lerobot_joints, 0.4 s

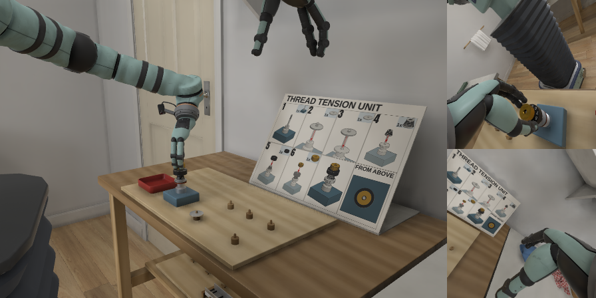R joints 120 32 -99 90 -119 78 -114, 510 38 382, 0 0 -100, 100 0 0, 81, tips 13 -10 103, 18 89 104, 3 89 105. L joints 47 65 -58 59 152 -105 -85, 428 416 114, -1 0 -100, 38 92 0, 36, tips 13 -15 105, 20 -63 105, 5 -63 105. Torso joints 342. Base. Camera 234 -438 367, 33 91 -24, 94 -35 -1
{"right_j1.pos": 119.9, "right_j2.pos": 32.0, "right_j3.pos": -98.6, "right_j4.pos": 90.5, "right_j5.pos": -119.3, "right_j6.pos": 77.8, "right_j7.pos": -114.4, "right_grip.pos": 100, "right_thumb_x.pos": 12.6, "right_thumb_y.pos": -10.3, "right_thumb_z.pos": 103.3, "right_index_x.pos": 17.8, "right_index_y.pos": 89.0, "right_index_z.pos": 104.3, "right_middle_x.pos": 3.4, "right_middle_y.pos": 89.5, "right_middle_z.pos": 105.3, "left_j1.pos": 47.3, "left_j2.pos": 65.1, "left_j3.pos": -58.5, "left_j4.pos": 59.2, "left_j5.pos": 152.4, "left_j6.pos": -105.1, "left_j7.pos": -84.6, "left_grip.pos": 44, "left_thumb_x.pos": 13.2, "left_thumb_y.pos": -15.0, "left_thumb_z.pos": 104.9, "left_index_x.pos": 19.7, "left_index_y.pos": -63.1, "left_index_z.pos": 105.5, "left_middle_x.pos": 5.1, "left_middle_y.pos": -63.0, "left_middle_z.pos": 104.9, "t1.pos": 342.0, "forward.pos": 0.0, "left.pos": 0.0, "turn_left.pos": 0.0}

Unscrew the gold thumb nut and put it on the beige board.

{"right_j1.pos": 119.9, "right_j2.pos": 32.0, "right_j3.pos": -98.6, "right_j4.pos": 90.6, "right_j5.pos": -119.3, "right_j6.pos": 77.8, "right_j7.pos": -114.3, "right_grip.pos": 100, "right_thumb_x.pos": 12.6, "right_thumb_y.pos": -10.2, "right_thumb_z.pos": 103.3, "right_index_x.pos": 17.8, "right_index_y.pos": 89.0, "right_index_z.pos": 104.3, "right_middle_x.pos": 3.4, "right_middle_y.pos": 89.4, "right_middle_z.pos": 105.3, "left_j1.pos": 54.8, "left_j2.pos": 56.0, "left_j3.pos": -62.6, "left_j4.pos": 54.3, "left_j5.pos": 148.4, "left_j6.pos": -133.9, "left_j7.pos": -103.0, "left_grip.pos": 44, "left_thumb_x.pos": 13.1, "left_thumb_y.pos": -15.0, "left_thumb_z.pos": 104.9, "left_index_x.pos": 19.7, "left_index_y.pos": -63.2, "left_index_z.pos": 105.5, "left_middle_x.pos": 5.1, "left_middle_y.pos": -63.1, "left_middle_z.pos": 104.9, "t1.pos": 341.8, "forward.pos": 0.0, "left.pos": 0.0, "turn_left.pos": 0.0}
